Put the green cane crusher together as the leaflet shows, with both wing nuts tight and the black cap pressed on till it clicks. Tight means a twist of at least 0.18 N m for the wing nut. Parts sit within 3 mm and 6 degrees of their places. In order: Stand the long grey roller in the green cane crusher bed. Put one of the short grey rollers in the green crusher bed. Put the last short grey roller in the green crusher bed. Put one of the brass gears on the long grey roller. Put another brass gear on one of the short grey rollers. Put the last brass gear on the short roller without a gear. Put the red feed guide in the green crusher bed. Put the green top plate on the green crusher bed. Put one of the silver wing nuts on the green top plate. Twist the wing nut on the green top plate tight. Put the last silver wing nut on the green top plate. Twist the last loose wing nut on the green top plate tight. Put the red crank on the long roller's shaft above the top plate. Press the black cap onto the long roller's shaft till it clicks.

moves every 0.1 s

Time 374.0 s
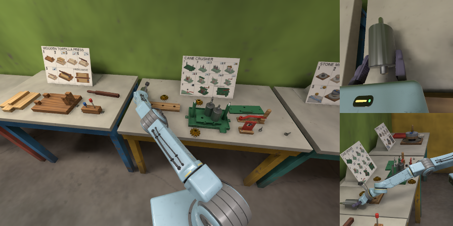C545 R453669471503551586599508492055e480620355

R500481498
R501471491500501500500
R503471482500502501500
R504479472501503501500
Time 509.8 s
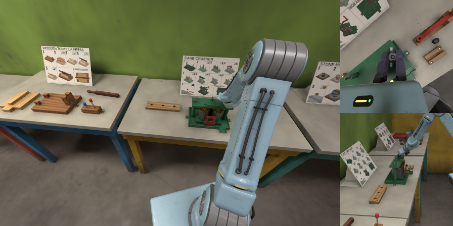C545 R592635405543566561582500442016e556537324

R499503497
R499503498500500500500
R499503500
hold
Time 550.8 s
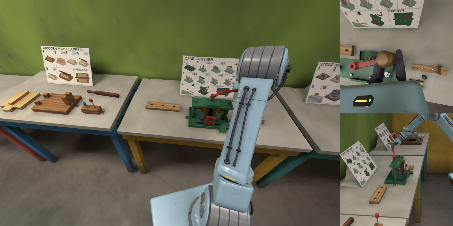C545 R601618421492567574599500511023e557543332

R500505501
R500499500
hold
hold
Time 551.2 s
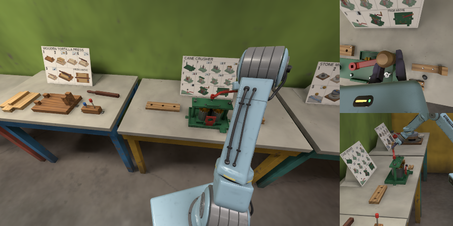C545 R601618421492567574599500510023e557543332

hold
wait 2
R500499500
R501498500
hold
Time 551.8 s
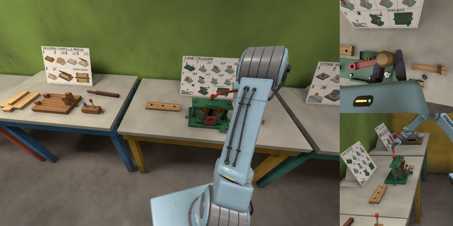C545 R601618421493567574599499510023e557543332

hold
hold
R500500499
R500502499
R500503499
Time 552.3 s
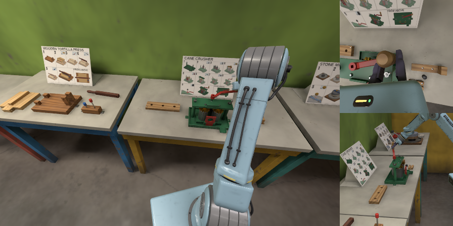C545 R601619421492567574599500510023e557543332

R500504499
R501504499
R500504499
R500505500
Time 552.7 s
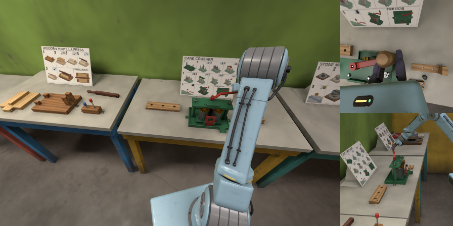C545 R601621420493567574599500510023e557543333

R501505500
R501504499
R501504499
R500505499
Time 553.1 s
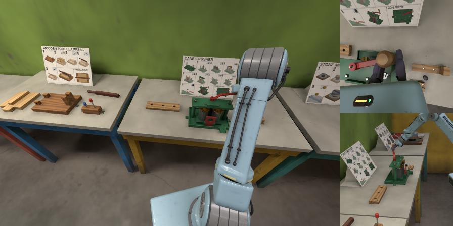C545 R602623420493567574599500510023e558544333

R500505499
R500503499
hold
R500501500
hold
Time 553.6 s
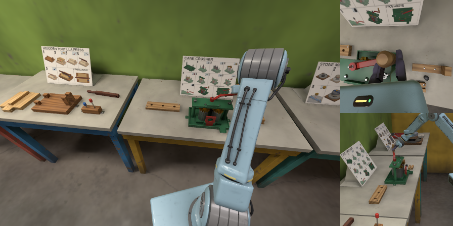C545 R602624420492567574600501510023e558544334

hold
R500501500500499499515
R500501500500499499513
hold
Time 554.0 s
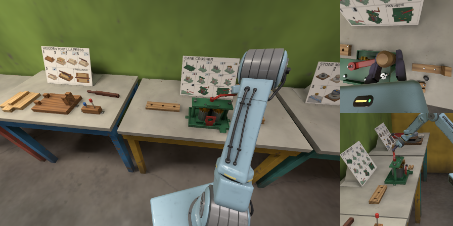C545 R602624420492567574599500510035e559545334

hold
hold
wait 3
R503493497
R507485493500501500505
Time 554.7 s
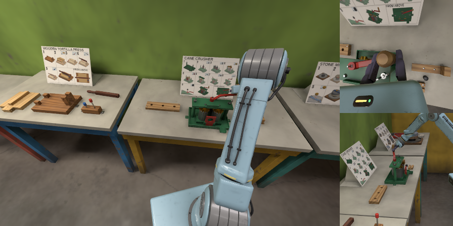C545 R602623420492567574599500511036e559544333

R511481484500503500500
R512486478500505500500
R517508476500509500500
R522531477500512500500
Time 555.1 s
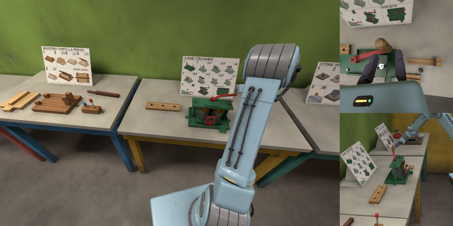C545 R608619412498567575600500502041e559540328

R524542477500514500500
R524542476500514499500
R525542476499514499503
R526543477499514500503
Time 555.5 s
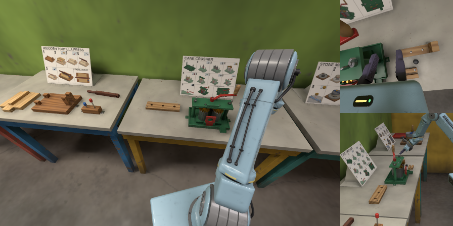C545 R618638401514567573598499481041e564545333

R526541477500514500503
R525538479500513500496
R521534480500512500500
R517528481500510499500
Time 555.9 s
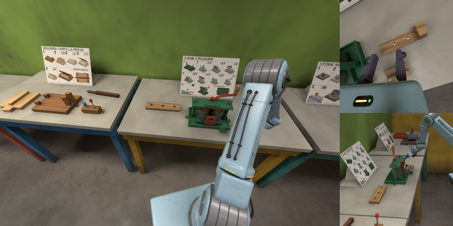C545 R629655391528567569593500462040e569555341

R512521486500507499500
R509514492500505500500
R505507496
R501502499500501500500
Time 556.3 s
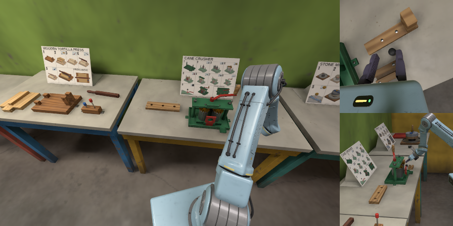C545 R633662387534567566589499455040e571560344

hold
hold
hold
R501508503
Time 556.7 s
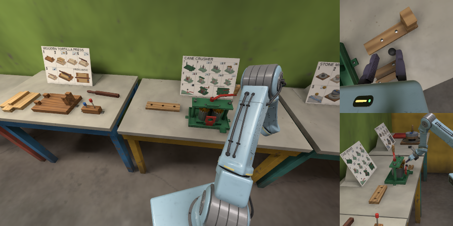C545 R633662387534567566589499455040e571560344

R502516506500500500503
R502519507501500500503
R502517507501501500493
R500513507
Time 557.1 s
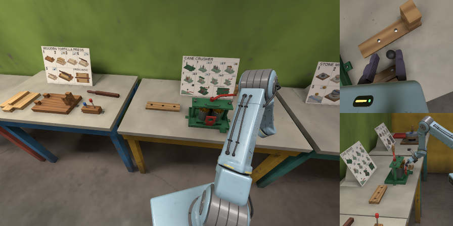C545 R634669390535566566589500454040e572567348

R497509506
R497505503
hold
hold
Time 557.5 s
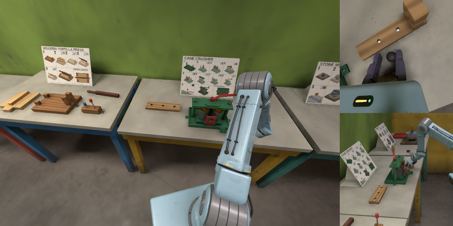C545 R633672392535566566589500454033e572569350

R500499500500500500467
hold
hold
hold
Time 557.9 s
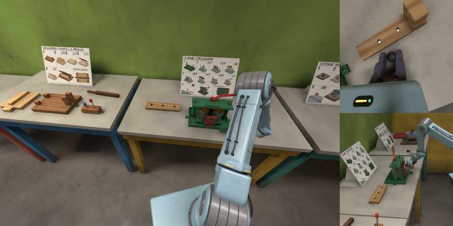C545 R633671392535566566589500454021e572569350

hold
hold
hold
hold
R501492500
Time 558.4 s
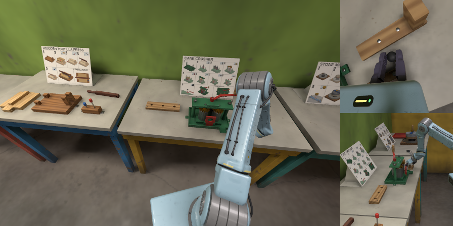C545 R633671392535567566589500454021e572569350

R500482501
R496473500
R491467498499501500500
R484460495499502500500
